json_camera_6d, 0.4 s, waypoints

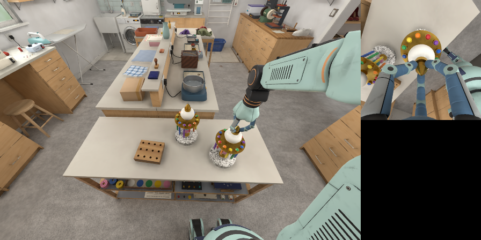R 260 35 578, 0 66 75, 9 75 -66, 21, tips 0 -17 146, 17 9 147, -17 10 146. Base. Camera 742, 0 -66 -75
{"arm": {"position": [0.260, 0.035, 0.578], "rotation": [0.996, -0.073, 0.060, 0.094, 0.748, -0.657], "gripper": 0.021, "thumb": [0.000, -0.017, 0.146], "index": [0.017, 0.009, 0.147], "middle": [-0.017, 0.010, 0.146]}, "base": [0.000, 0.000, 0.000]}

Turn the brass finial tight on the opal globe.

{"arm": {"position": [0.260, 0.036, 0.577], "rotation": [0.747, -0.500, 0.438, 0.665, 0.561, -0.493], "gripper": 0.030, "thumb": [0.000, -0.022, 0.145], "index": [0.020, 0.011, 0.146], "middle": [-0.020, 0.011, 0.146]}, "base": [0.000, 0.000, 0.000]}
